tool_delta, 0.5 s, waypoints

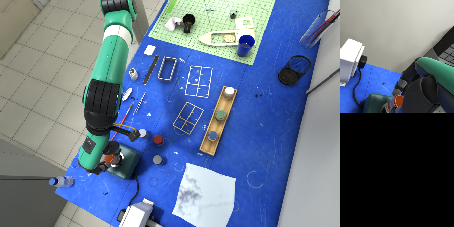R -262 595 69, 0 100 -1, -70 0 -72, 24, tips 22 35 153, 30 78 154, 6 81 155. Camera 1513, -10 93 34, 99 11 0

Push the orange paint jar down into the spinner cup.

R487504514501499509485t502523493i499486495m501491497
